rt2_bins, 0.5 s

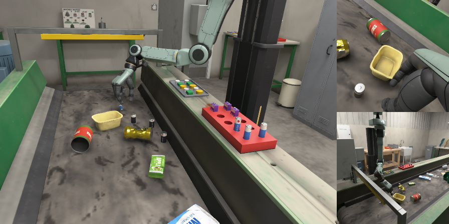R 508 -158 104, -14 17 -97, 95 31 -8, 17, tips 20 31 149, 21 82 150, 8 52 89, -13 48 80. Base. Camera 681 1051 590, -30 -86 -41, -95 30 5

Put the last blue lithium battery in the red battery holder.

0 138 57 105 151 122 83 219 128 128 128 128 128 128 128 128 128 128 128 128 128 128 128
